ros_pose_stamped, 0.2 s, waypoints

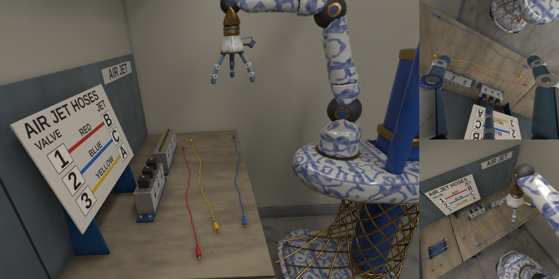R 464 -62 415, 0 0 -100, 0 100 0, 142, tips 0 -82 147, 71 41 147, -71 41 147. Base. Camera 480 869 572, 9 -91 -41, -100 -7 -6
pose: {position: {x: 0.4645, y: -0.0620, z: 0.4148}, orientation: {x: 0.000, y: -1.000, z: 0.000, w: 0.000}}
gripper: {position: 0.1421}
thumb: {thumb_x: 0.0000, thumb_y: -0.0818, thumb_z: 0.1467}
index: {index_x: 0.0707, index_y: 0.0408, index_z: 0.1467}
middle: {middle_x: -0.0707, middle_y: 0.0408, middle_z: 0.1467}
base: {forward: 0.0000, left: 0.0000, turn_left: 0.000}

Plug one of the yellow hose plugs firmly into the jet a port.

pose: {position: {x: 0.4636, y: -0.0623, z: 0.4152}, orientation: {x: 0.000, y: -1.000, z: 0.000, w: 0.000}}
base: {forward: 0.0335, left: -0.0163, turn_left: 0.020}
